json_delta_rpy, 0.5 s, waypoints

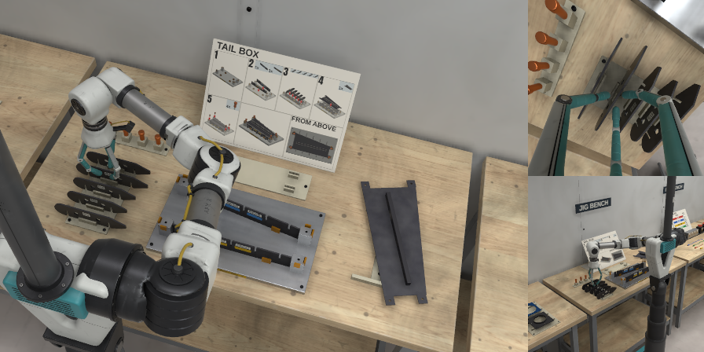R 488 190 56, 0 0 -100, -100 0 0, 28, tips 0 -20 199, 18 10 200, -18 10 199. Base. Camera -379 -410 1446, 57 11 -81, 27 -96 6

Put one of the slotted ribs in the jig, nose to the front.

{"arm": {"position": {"x": 1.9, "y": -0.2, "z": -8.9}, "rotation": {"roll": 0.2, "pitch": -0.1, "yaw": 0.0}, "thumb": {"thumb_x": 0.0, "thumb_y": -0.3, "thumb_z": -0.6}, "index": {"index_x": 0.0, "index_y": -0.1, "index_z": 0.1}, "middle": {"middle_x": -0.5, "middle_y": -0.1, "middle_z": 0.1}}}
